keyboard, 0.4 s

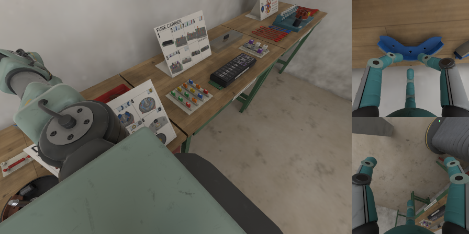R 525 219 -147, 0 100 0, -67 0 74, 142, tips 0 -82 147, 71 41 147, -71 41 147. L -614 567 542, -9 99 11, -35 7 -93, 37, tips 0 26 147, 23 -14 146, -23 -13 146. Base. Head 48 54. Camera 617, 0 81 59, 100 0 0

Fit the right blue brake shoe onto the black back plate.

L> a2 f11 s2 k1
